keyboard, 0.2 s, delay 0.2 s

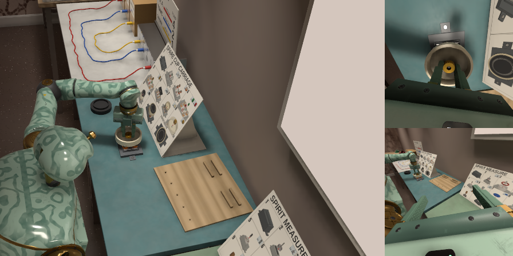R -55 1021 658, 40 22 89, 91 -24 -35, 110. L -147 1286 1445, 0 100 0, 100 0 -3, 26. Base. Camera 1347, 5 65 76, 100 -8 0

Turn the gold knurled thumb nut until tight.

L> w1 e23 x26
